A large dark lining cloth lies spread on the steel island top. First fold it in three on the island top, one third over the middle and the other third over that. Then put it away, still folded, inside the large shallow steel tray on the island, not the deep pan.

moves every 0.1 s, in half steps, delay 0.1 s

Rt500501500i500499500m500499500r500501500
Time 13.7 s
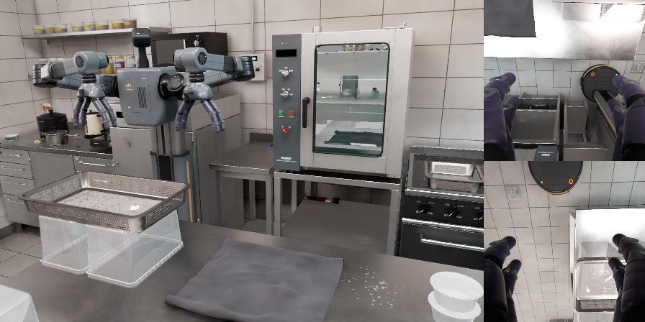C516 R339571663500600500591500459152t522413676i522587676m478587676r478413676e258522734 L456571626500600500409500541151t522588676i522412676m478412676r478588676e501521723

R504498500502502498500t500503501i500496501m500496501r500504501 L502498496
R514496497501506494500t500508503i500488504m500488504r500512504 L507496487498498500500t500499500i500501500m500501500r500499500
R529494491503514490500t500502501i500498501m500498501r500502501 L515494472494498503500t500497501i500505502m500505502r500495502
R543492488507520485500t500510503i500484504m500484504r500516504 L524492459492496503500t500493503i500511504m500511504r500489504
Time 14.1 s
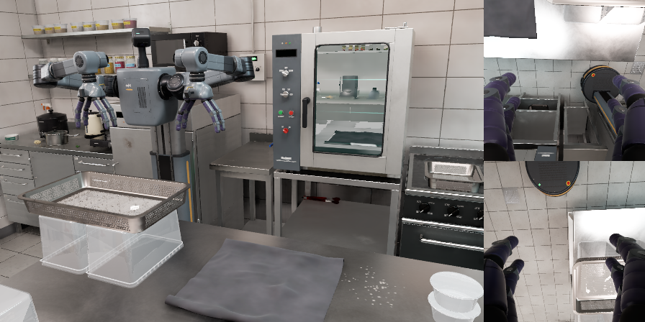C516 R341571662503600501590498456144t522418678i522580678m478580678r478420678e259522733 L457571624500600499408500540151t522587676i522413676m478413676r478587676e501521723

R555488486508524481500t500499498i500502497m500502497r500498497 L531490449490496503500t500497501i500505501m500505501r500495501
R559488484508528479500t500500498i500502497m500502497r500498497 L532490444488496505500t500492502i500512503m500512503r500488503
R559488484508528477500t500503497i500502497m500502497r500498497e517506486 L530486445488496505500t500500499i500500499m500500499r500500499
R557488486506528477500t500508501i500490502m500490502r500510502 L530486445488494503500t500490502i500514503m500514503r500486503
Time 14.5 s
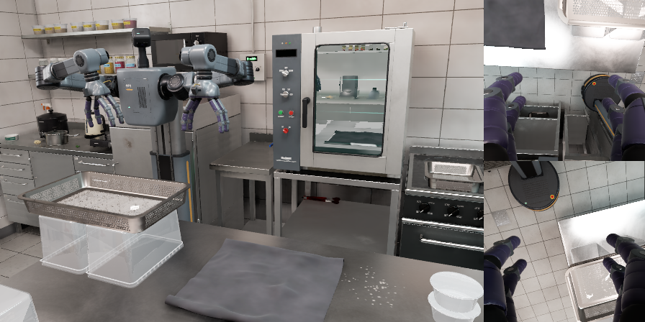C516 R353568659518598505578489439140t522420677i522579677m478579677r478421677e263524729 L464568612496600492407500538136t522579678i522424679m478424679r478576679e500526719

R557486486506528477500t500503499i500498499m500498499r500502499 L530486445488494501500t500502498i500497498m500497498r500504498
R559488486508526477500t500504499i500497499m500497499r500503499 L530486445488496503500t500504498i500491497m500491497r500509497
R559488486507526475500t500507500i500497499m500497499r500503499 L530486443488496503500i500489496m500489496r500511496
R559490484508528477500t500508502i500489502m500489502r500511502e509510493 L532488442488494503500t500502499i500495498m500495498r500505498
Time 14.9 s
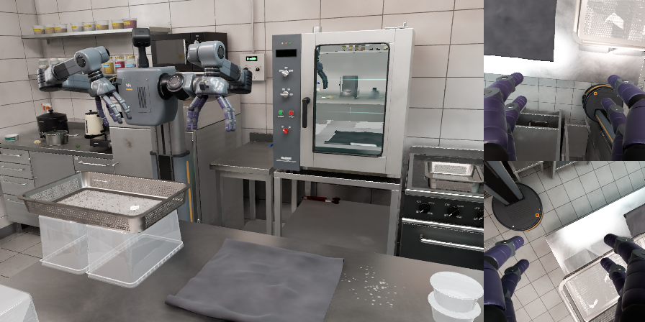C516 R367565656535594505562481424127t522427676i522573676m478573676r478427676e267526726 L470565600493598484406499534141t522581677i522421678m478421678r478580678e498535711

R561488484508528477500t500500499i500498500m500498500r500502500e508508495 L530490445488494501500
R563486483506528477500t500505499i500497499m500497499r500503499 L529488447488496501500t500499500i500501500m500501500r500499500
R561486484506528477500t500507499i500493498m500493498r500507498 L527488449488494501500
R563486483508528477500i500497499m500497499r500503499 L527490451486494501500t500499500i500500499m500500499r500500499
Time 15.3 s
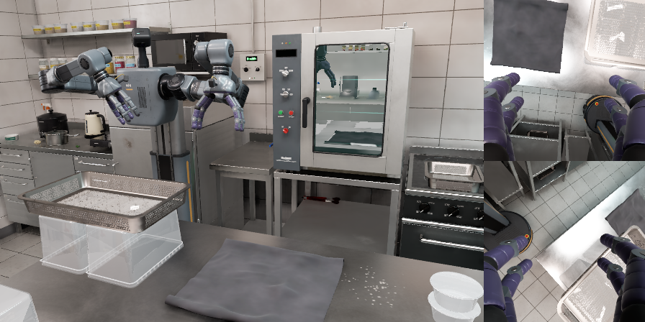C516 R381562652550587501540478411114t522434676i522567677m478567677r478433677e270528724 L477563588491597476405499531143t522581676i522419676m478419676r478581676e491548701

R564486481507528475500t500507501i500488501m500488501r500512501 L527490451486494499500t500497501i500503501m500503501r500497501
R566488481505528475500t500499500i500496500m500496500r500504500e511508493 L529490451488494499500t500489502i500515503m500515503r500485503
R566488481506528477500t500506500i500496500m500496500r500504500 L529492449488494501500t500497500i500506501m500506501r500494501
R564488481506528477500t500507499i500496499m500496499r500504499 L529492449488494501500t500489501i500518502m500518502r500483502
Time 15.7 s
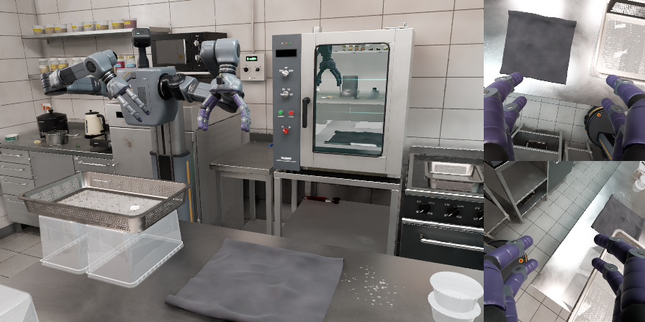C516 R396559647564577494517478404099t522440676i522557676m478557676r478443676e273531722 L483561576491594468404500527128t522574678i522427678m478427678r478573678e485552693

R565486483506528477500t500509500 L529490451486494501500t500502499i500498499m500498499r500502499
R567486483508528477500t500507500i500495500m500495500r500505500 L527488451486494501500t500494500i500509500m500509500r500491500
R567486483508528477500t500504500i500495500m500495500r500505500e519498492 L529490451488494501500t500506498i500489497m500489497r500510497
R567488483506528477500t500504500i500494500m500494500r500506500e517494494 L529490449488494499500t500503499i500492498m500492498r500507498
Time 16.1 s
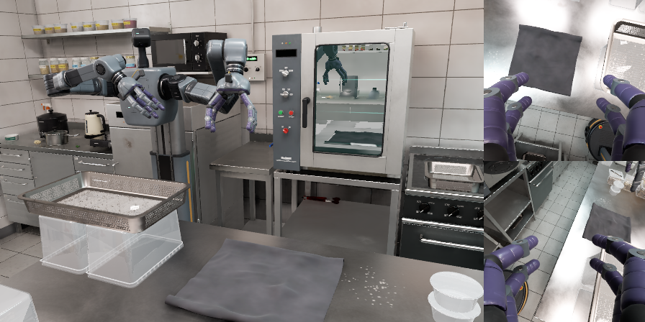C516 R411556643573567484493484402084t522450676i522553676m478553676r478447676e278532720 L489560565490591460403499523117t522570677i522434678m478434678r478566678e478551686

R566488481506528477500t500504500i500495500m500495500r500505500e523492492 L529490449486494499500t500505499i500490498m500490498r500509498
R566488481506528477500t500505500i500494500m500494500r500506500e527488491 L529490451486494501500t500500499i500499499m500499499r500501499
R565488483506528477500t500505500i500495500m500495500r500505500 L531490453486494501500t500500499i500499500m500499500r500501500
R563490485504526477500t500505500i500495500m500495500r500505500 L529490453488494501500t500499500i500501500m500501500r500499500
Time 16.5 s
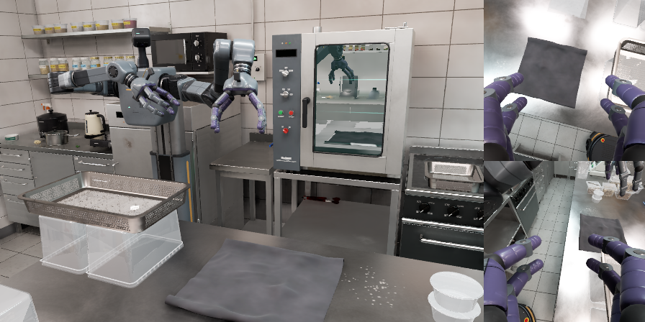C516 R426553638578556471470493405072t522455676i522546676m478546676r478454676e284530718 L496559554490587452402499519129t522575676i522426676m478426676r478574676e470546680

R551490487504522481500t500505500i500495500m500495500r500505500 L522490462490494499500i500499500m500499500r500501500
R533492491503516488500t500504500i500495500m500495500r500505500 L515490472492496499500
R518496496499510492500t500505499i500493499m500493499r500507499 L510494485494498499500
Rt500512497i500483497m500483497r500517497 Lt500501500
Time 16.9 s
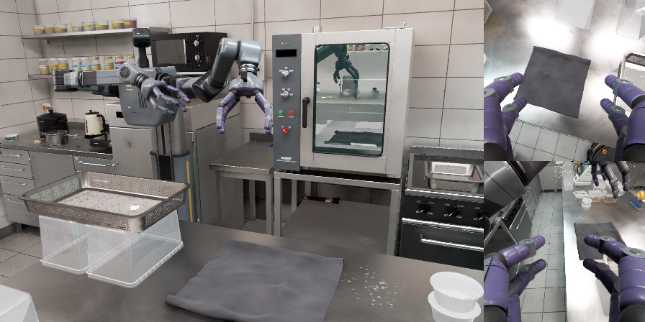C516 R436551635579548462457500410061t522461676i522541676m478541676r478459676e290528716 L500557547490584447401499517129t522574676i522425676m478425676r478574676e462536675

R500498502t500501500i500499500m500499500r500501500 L502496500
Rt500496501 L502496500
hold
hold
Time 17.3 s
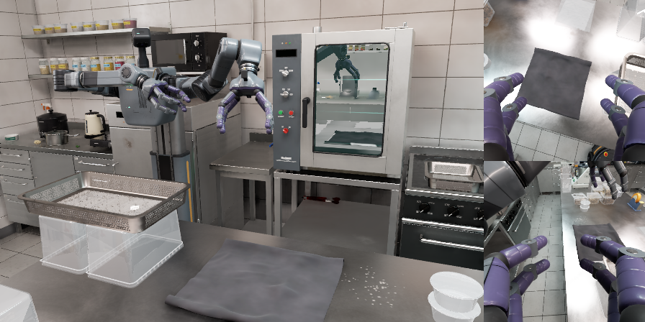C516 R436550635579547461456500410055t522463676i522537675m478537675r478463675e290528716 L500557546491584446401500516130t522575676i522425676m478425676r478575676e461535674

R498502500 L498500500
R498506502e500500502 L500506502e504510502
R500514502e502508502 L500512502e504516500
R500520500e502520500 L500520502e500522500
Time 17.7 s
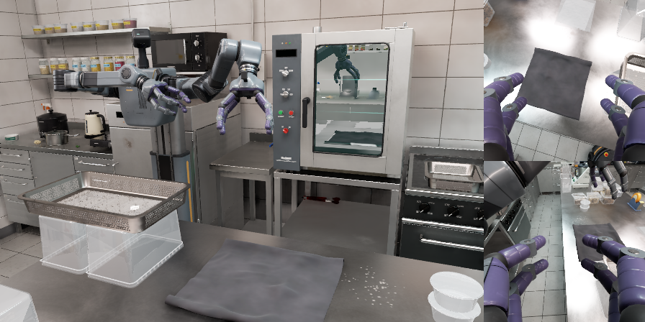C516 R436552635579547461456500410058t522462676i522538676m478538676r478462676e290528716 L500558546491584446401500516130t522575676i522425676m478425676r478575676e462536674

R500526500e500526500 L498526500e500528500
R498534500e500534500 L498534498e500536500
R498540500e500538500 L500540500e502542502
R498546500e500544500 L500546500e504548502
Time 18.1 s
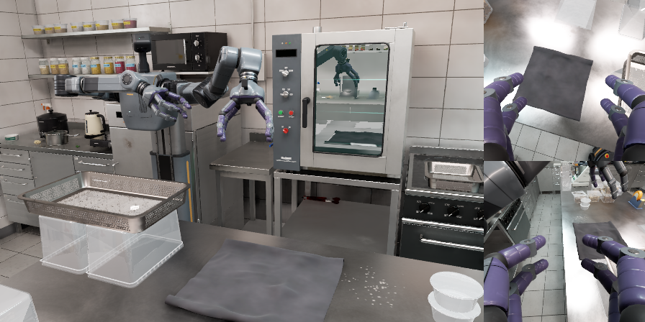C516 R436558635579547461456500410058t522462676i522538676m478538676r478462676e290533716 L500565546491584446401500516130t522575676i522425676m478425676r478575676e462542674

R500546502e500544500 L500546502e504548502
R500546502e500544500 L498544500e502548502
R500546502e502544500 L498544500e502546500
R498540500e502542500 L498540500e500542500
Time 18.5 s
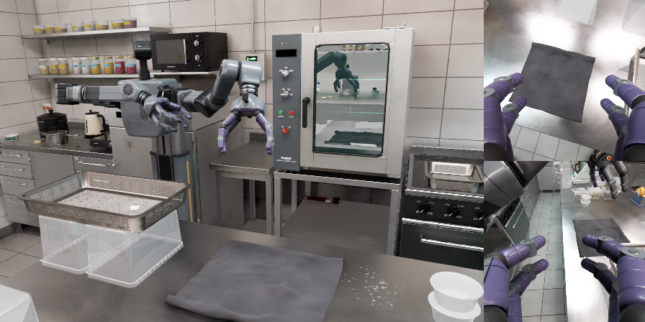C516 R436569635579547461456500410058t522462676i522538676m478538676r478462676e290543716 L500575546491584446401500516130t522575676i522425676m478425676r478575676e463553675

R498540500e502544500 L498542502e500544500
R498542500e502544500 L498542502e500544500
R500546502e502546500 L500544500e500546500
R500546502e502546500 L500546500e500546500
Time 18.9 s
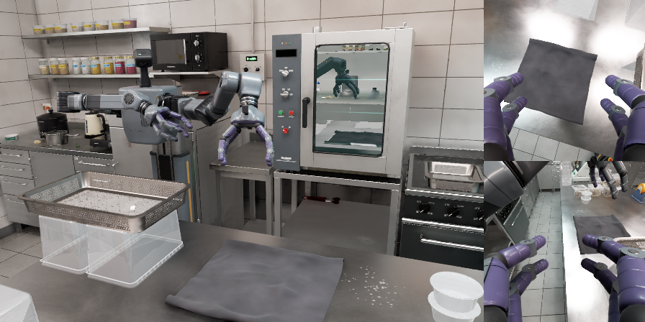C516 R436578635579547461456500410058t522462676i522538676m478538676r478462676e290552716 L500585546491584446401500516130t522575676i522425676m478425676r478575676e463563675

R500546502e502546500 L500546500e500546500
R500544500e500544500 L500544502e500546500
R498540500e500542500 L500540502e500544500
R498538500e500540500 L498538500e500540500
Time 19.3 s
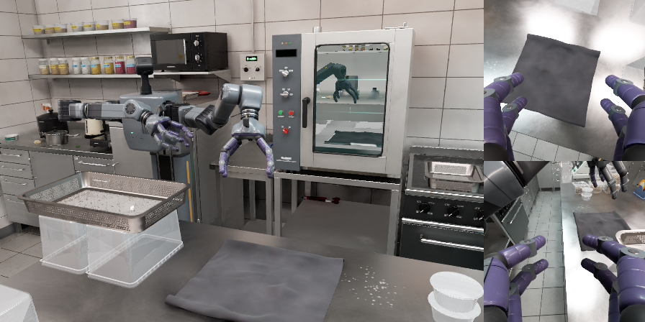C516 R436589635579547461456500410058t522462676i522538676m478538676r478462676e290562716 L500595546491584446401500516130t522575676i522425676m478425676r478575676e463573675

R498538502e500538500 L498536500e500538500
R500538502e502538500 L498536502e500538500
R500538500e502540500 L500538502e498540500
R500542500e502544500 L500542500e500544500
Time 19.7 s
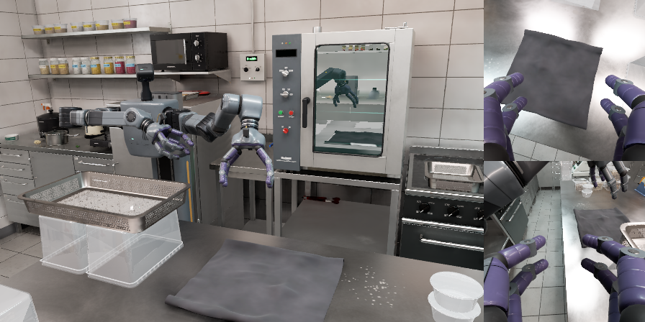C516 R436597635579547461456500410058t522462676i522538676m478538676r478462676e290571716 L500603546491584446401500516130t522575676i522425676m478425676r478575676e463581675

R500540500e500542500 L498542500e500542500
R498542502e500542500 L500542500e500544500
R498540502e500540500 L500540500e500542500
R498540502e500540500 L498538500e500540500
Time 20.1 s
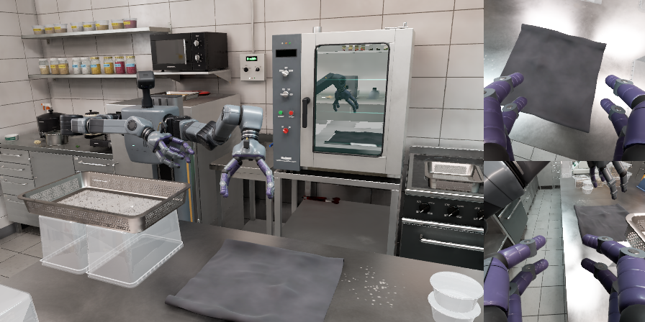C516 R436606635579547461456500410058t522462676i522538676m478538676r478462676e290580716 L500613546491584446401500516130t522575676i522425676m478425676r478575676e463590675

R500536500e502538500 L498536502e500538500
R500540500e502540500 L500538502e500540500
R500540500e502542500 L500540500e500542500
R500542502e500542500 L500542500e500542500
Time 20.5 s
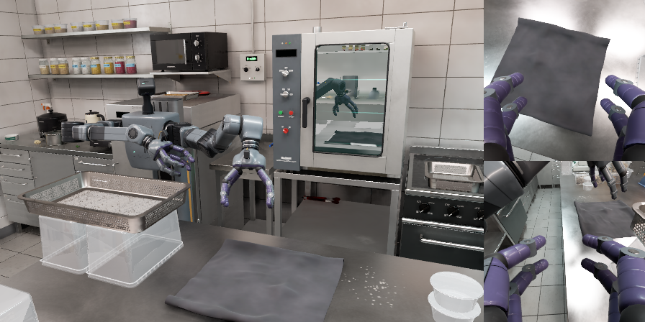C516 R436615635579547461456500410058t522462676i522538676m478538676r478462676e290589716 L500621546491584446401500516130t522575676i522425676m478425676r478575676e463599675

R498540500e500542500 L500540500e500542500
R498536500e500538500 L498536500e498538500
R498536500e500538500 L498536500e500538500
R500534502e502536500 L500534502e500536500
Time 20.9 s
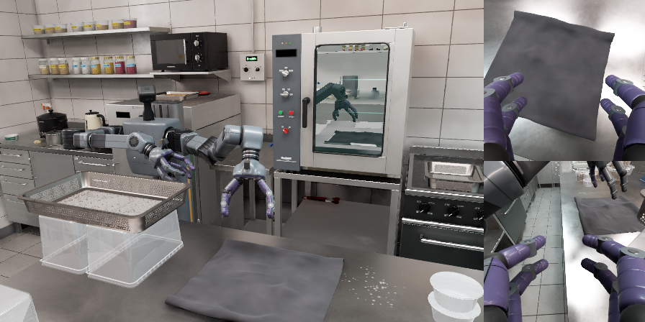C516 R436624635579547461456500410058t522462676i522538676m478538676r478462676e290598716 L500630546491584446401500516130t522575676i522425676m478425676r478575676e463608675

R500538502e502538500 L500538502e500540500
R500542502e502542500 L500540500e500542500
R500542500e500542500 L498540500e500540500
R498540500e500540500 L498538500e500540500
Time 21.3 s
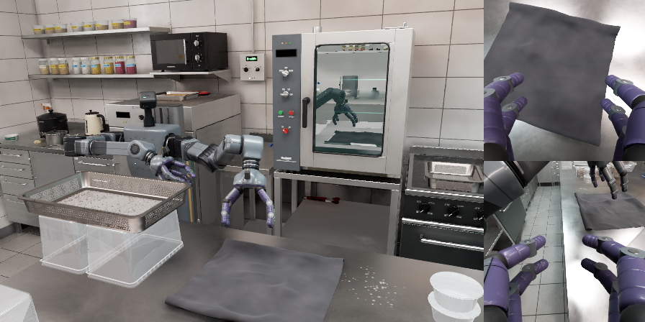C516 R436633635579547461456500410058t522462676i522538676m478538676r478462676e290607716 L500639546491584446401500516130t522575676i522425676m478425676r478575676e463617675

R498538500e500538500 L500538502e500540500
R500532500e502536500 L500532502e498534498
R500526502e502532500 L500526500e492526499
R500518502e502524500 L498518500e494518499
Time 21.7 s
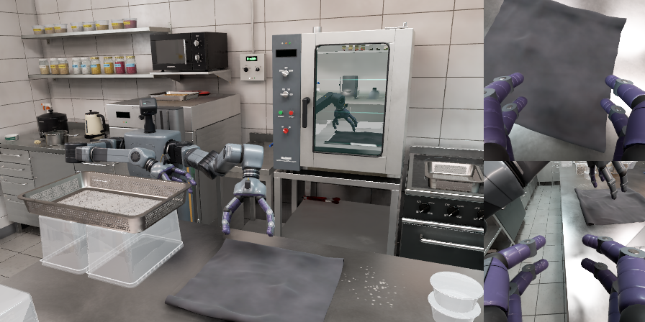C516 R436640635579547461456500410058t522462676i522538676m478538676r478462676e290615716 L500647546491584446401500516130t522575676i522425676m478425676r478575676e462625675

R498512500e502514500 L498510500e498512500
L500504502
hold
hold
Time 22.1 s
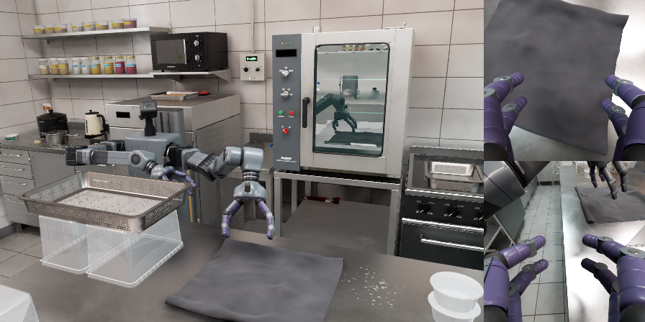C516 R436642635579546461456500410058t522462676i522538676m478538676r478462676e290618716 L500649546491584446401500516130t522575676i522425676m478425676r478575676e462627674

hold
hold
L500508500
L500520500
L500536500
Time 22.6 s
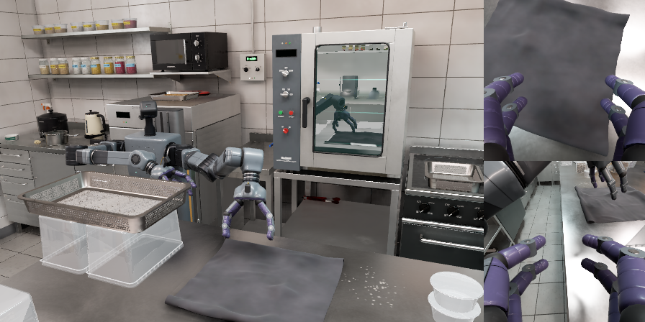C516 R436642635579547461456500410058t522462676i522538676m478538676r478462676e290618716 L500650546491584446401500516130t522575676i522425676m478425676r478575676e462628675

L500548500
L500554500
L500552500
L498544500500500500500
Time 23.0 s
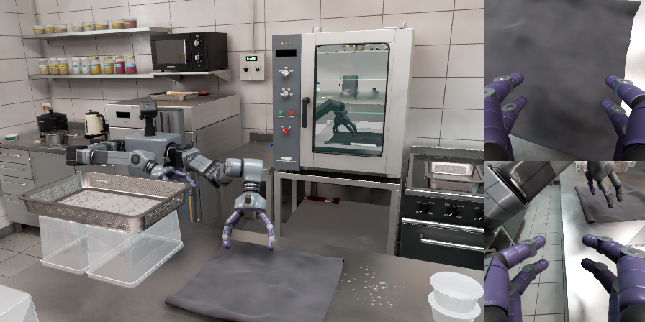C516 R436643635579547461456500410058t522462676i522538676m478538676r478462676e290618716 L500661546491584446401500516130t522575676i522425676m478425676r478575676e466636677

L500534502
L500528502
L500524502
L498518500
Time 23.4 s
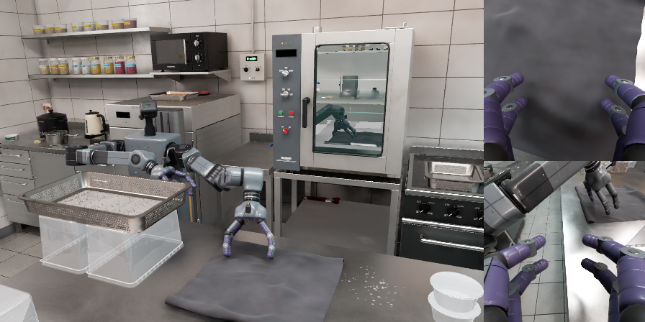C516 R436642635579547461456500410058t522462676i522538676m478538676r478462676e290618716 L500668546492584446401500516130t522575676i522425676m478425676r478575676e468642679

L498510500
Lm500501500
hold
hold
L494510505500498500500
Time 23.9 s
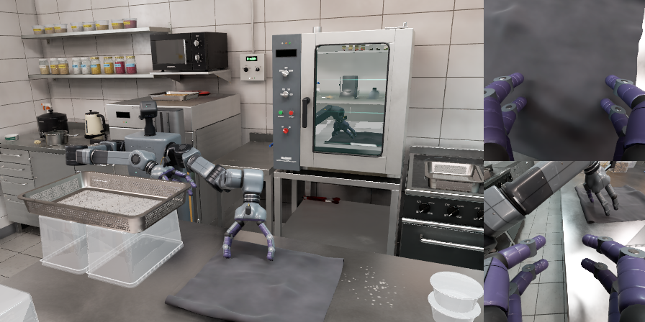C516 R436642635579547461456500410058t522462676i522538676m478538676r478462676e290618716 L500669546491584446401500516131t522575676i522425676m478424676r478574676e469643679

L489510513m500502500
L481510526502498500500e549524543
L469510535502498500500m500503501
L464510542502496500500m500503501
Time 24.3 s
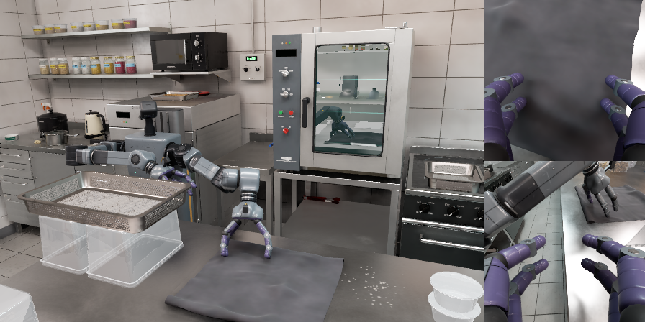C516 R436643635579547461456500410058t522462676i522538676m478538676r478462676e290619716 L497669550492584446401500514131t522575676i522425676m478424675r478574676e475647684

L462510544m500503501
L462510544502498500500m500504501
L462510544502498500500e557462562
L462510540502498500500e552436559
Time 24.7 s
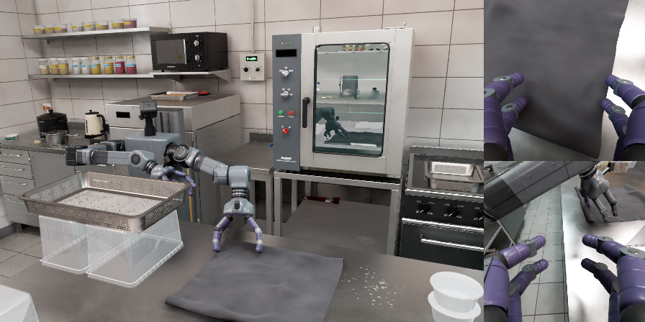C516 R436642635579546461456500410058t522462676i522538676m478538676r478462676e290619716 L490669559494583445401500511131t522575676i522425676m478425676r478574676e487648697

L460508538r500501500
L460508536
L462510536502500500500e521400548
L464510538
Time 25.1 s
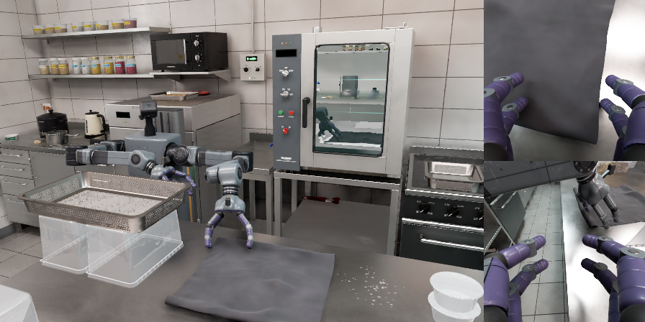C516 R436642635579547461456500410058t522462676i522538676m478538676r478462676e290619716 L482669567495583445400501509131t522575676i522425676m478426676r478574676e497631709

R500500500 L464510538
L465510536502500500500
L469512533502498500500m500501500
L477512527
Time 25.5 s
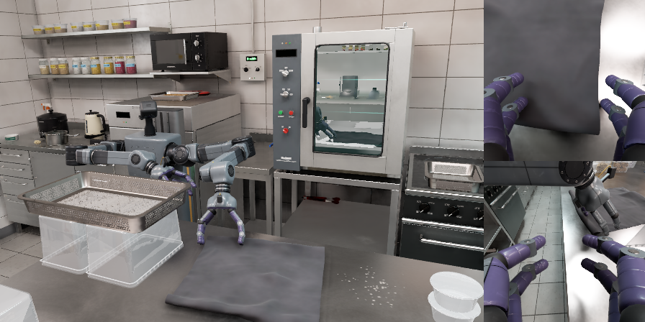C516 R436642635579547461456500410058t522462676i522538676m478538676r478462676e290619716 L474669575496583445400500508131t522575676i522425676m478426676r478574676e499615717

L484512518
L491512509
Lm500502501
hold
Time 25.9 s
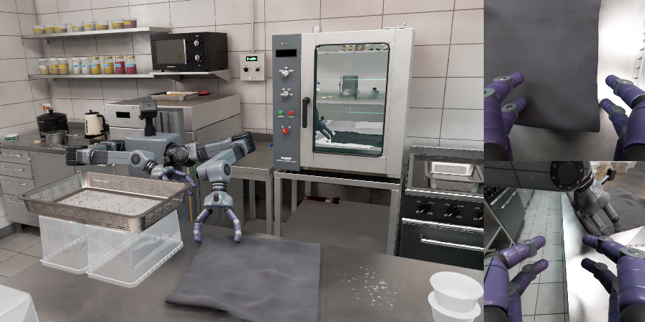C516 R436642635579547461456500410058t522462676i522538676m478538676r478462676e290619716 L471669578496584445400500508131t522575676i522425676m478425676r478574676e499611720

hold
L500502500t500501500i500499500m500501501r500503500
L502492496t500504500i500496500m500498501r500506500
L507474487m500497501
L510460481t500503500i500496500m500496500
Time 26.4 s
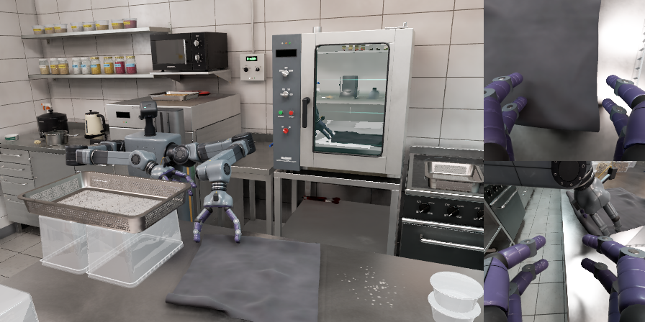C516 R436643635579547461456500410058t522462676i522538676m478538676r478462676e290619716 L472668577496584446400500508136t522578676i522423676m478424677r478579676e499612719

L513466474498500500500t500504500i500496500m500495499r500502500
L517482468t500503500
L514488464
L521492468498498500500t500503500i500497500m500496500r500503500
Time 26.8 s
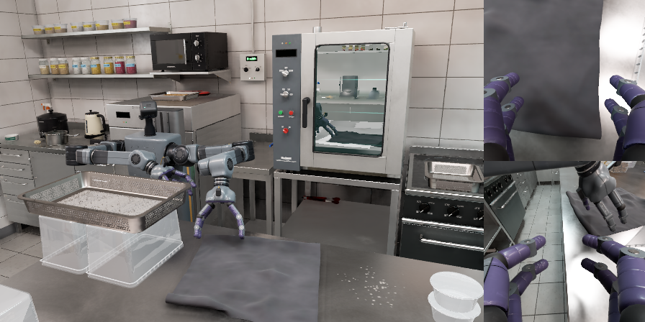C516 R436642635579547461456500410058t522462676i522538676m478538676r478462676e290618716 L475661571495584445400500508145t522582676i522418676m478419676r478582676e498620714

L524496475e484594461
L514494478e476584462
L506494477e472562463
L506496477e470548465
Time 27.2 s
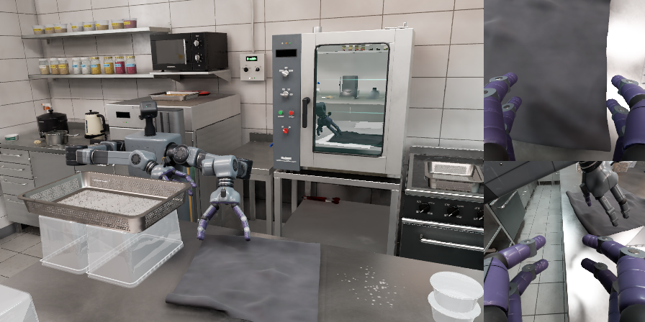C516 R436642635579547461456500410058t522462676i522538676m478538676r478462676e290618716 L479660566495583445400499508151t522585676i522415676m478415676r478585676e495639705

L508498477498500498500e473536469
L512496479e475526472
R500500502 L512496481e475522474
L517496470498498498500t500502500i500498500m500498500r500502500e462526462
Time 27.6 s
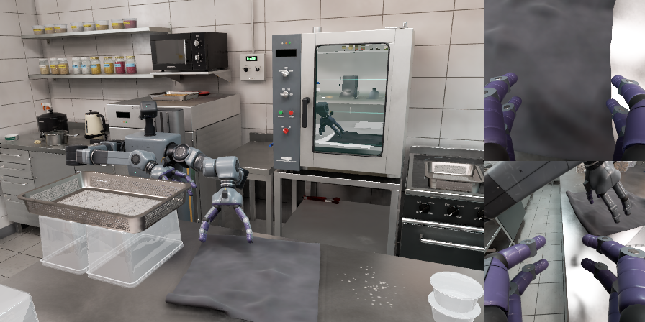C516 R436643635579547461456500410058t522462676i522538676m478538676r478462676e290618716 L481660561495583444400500508151t522585676i522415676m478415676r478585676e488647698

L527496451e438524440
L532502438498498500500t500502500i500498500m500498500r500502500e422514430
L531510434e427490437
L530518441
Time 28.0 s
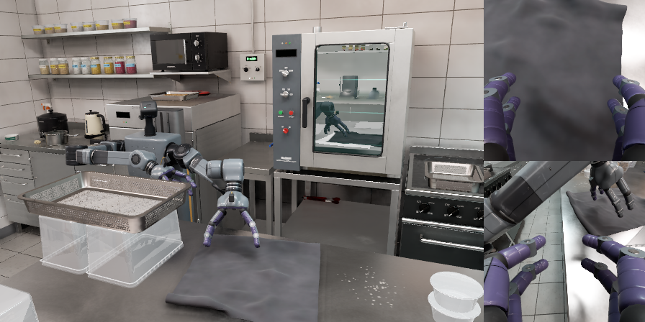C516 R436643635579547461456500410058t522462676i522538676m478538676r478462676e290618716 L487660550495583444400499508151t522588676i522412676m478412676r478587676e476652686

L528522455
L521526466
L514526478
L507524491
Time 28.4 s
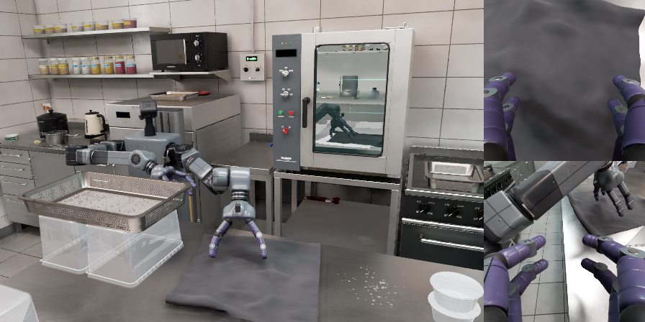C516 R436642635579547461456500410058t522462676i522538676m478538676r478462676e290618716 L492665541495583444400499508151t522588676i522412676m478412676r478587676e464645677

L504520498
L502512500498500498500
hold
hold
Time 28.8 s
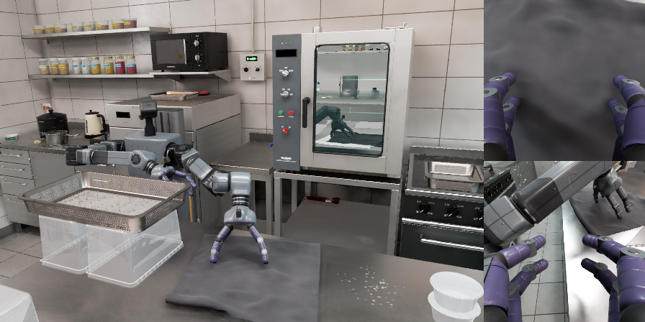C516 R436642635579547461456500410058t522462676i522538676m478538676r478462676e290618716 L492669540496582443400500507151t522588676i522412676m478412676r478587676e464646677

hold
L500502500
L498502502
L491502509500502500500r500500501
L480504518500504500500
L463504532500510500500e546532539
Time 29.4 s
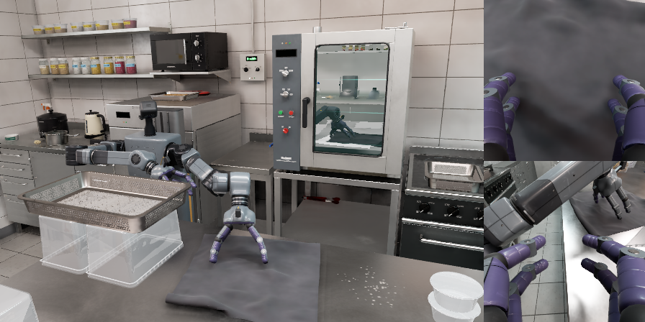C516 R436642635579547461456500410058t522462676i522538676m478538676r478462676e290618716 L491669541496582443400500508151t522588676i522412676m478412676r478588676e466648678

L446504546500514500500m500501500e560534552
L439504553500516500500e556532555
L437506551502516500500e547518547
L450506539502514500500e534508535
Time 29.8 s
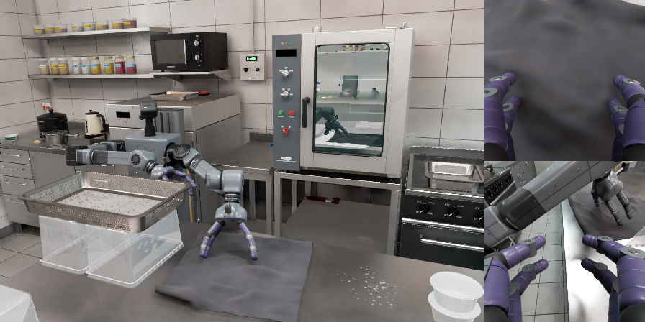C516 R436642635579547461456500410058t522462676i522538676m478538676r478462676e290619716 L482669550491581442401500516151t522588676i522412676m478413676r478588676e477655688

L467504528502510500500e518508522
L483504514e507504509
Lr500500499
hold
